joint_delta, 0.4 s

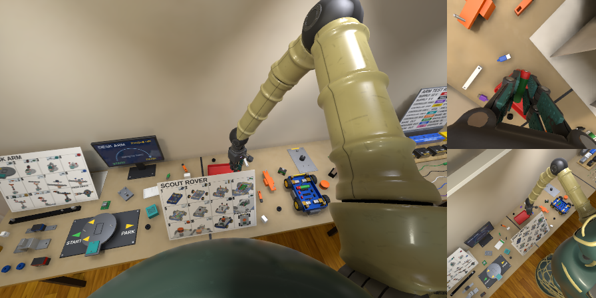R joints 116 13 16 106 118 22 28, 681 -182 896, 0 1 -100, -47 88 1, 17. Torso joints 826. Base. Camera 128 -15 1673, 66 -12 -74, -18 -98 0

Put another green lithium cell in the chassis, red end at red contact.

R535498379560580400739483 B500500500
